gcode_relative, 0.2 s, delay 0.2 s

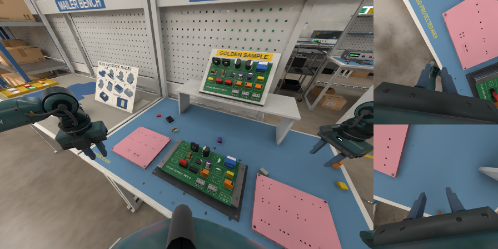R 392 -526 82, 2 6 -100, 99 14 3, 48. L 400 300 123, 1 0 -100, 35 -94 0, 26. Base. Camera 115 -3 479, 78 -2 -63, -3 -100 0

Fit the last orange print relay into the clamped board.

T1 G91 G1 X3.1 Y-44.2 Z-4.3 A-1.1 B0.4 C4.2 S47.7
